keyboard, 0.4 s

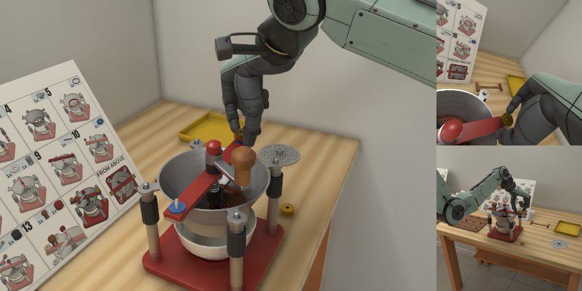R 34 295 564, -1 100 -1, -36 0 93, 18, tips 19 30 148, 20 83 150, 8 52 89, -13 49 80. Base. Camera 482, -1 50 87, 100 2 0

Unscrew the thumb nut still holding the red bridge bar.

> w1 e31 x1
